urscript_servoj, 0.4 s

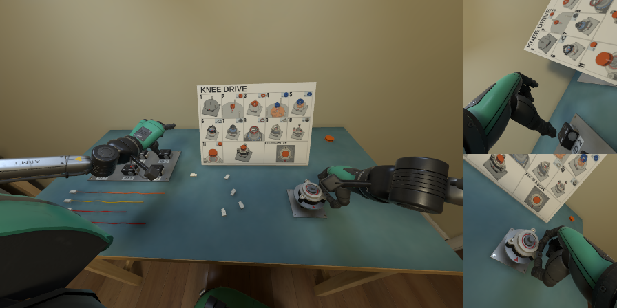R joints 116 54 -120 130 53 -55 71, 447 -110 66, -1 -1 -100, 95 31 -1, 4, tips 18 32 106, 22 58 108, 6 44 73, -10 40 65, -22 39 59. L joints 54 113 -76 134 -32 -34 102, 459 435 132, 63 32 -70, -77 24 -59, 69, tips 15 12 123, 15 -101 125, 7 -43 75, -10 -40 66, -21 -39 60. Torso joints 246. Base. Head 22 36. Camera 135 33 454, 67 30 -67, 37 -93 -5
servoj([2.0264, 0.9508, -2.0922, 2.2605, 0.9307, -0.9582, 1.2388]) # right
rq_move(244) # right
set_thumb([0.018, 0.032, 0.106]) # right
set_index([0.022, 0.058, 0.108]) # right
set_middle([0.006, 0.044, 0.073]) # right
set_ring([-0.010, 0.040, 0.065]) # right
set_little([-0.022, 0.039, 0.059]) # right
servoj([0.9396, 1.9774, -1.3228, 2.3336, -0.5535, -0.5931, 1.7870]) # left
rq_move(71) # left
set_thumb([0.015, 0.012, 0.123]) # left
set_index([0.015, -0.101, 0.125]) # left
set_middle([0.007, -0.043, 0.075]) # left
set_ring([-0.010, -0.040, 0.066]) # left
set_little([-0.021, -0.039, 0.060]) # left
set_torso([0.246])
set_base([0.000, 0.000, 0.0000])
set_head([0.3838, 0.6270])

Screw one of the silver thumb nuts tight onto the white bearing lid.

servoj([2.0241, 0.9496, -2.0912, 2.2611, 0.9272, -0.9609, 1.2477]) # right
rq_move(255) # right
set_thumb([0.021, 0.055, 0.093]) # right
set_index([0.023, 0.035, 0.091]) # right
set_middle([0.006, 0.044, 0.068]) # right
set_ring([-0.010, 0.040, 0.061]) # right
set_little([-0.021, 0.040, 0.055]) # right
servoj([0.9384, 1.9759, -1.3205, 2.3338, -0.5497, -0.5941, 1.7831]) # left
rq_move(70) # left
set_index([0.015, -0.105, 0.124]) # left
